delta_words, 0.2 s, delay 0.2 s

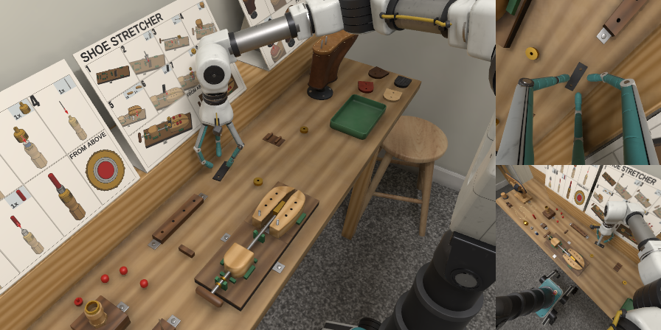R -79 792 844, 0 100 0, -91 0 41, 42, tips 0 -27 200, 23 14 199, -24 14 200. Base. Camera 835, 0 69 72, 100 0 0

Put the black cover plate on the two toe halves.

R right 2 down 9 tipaway 0 close 1t500500500i500500500m501499500 B500500500
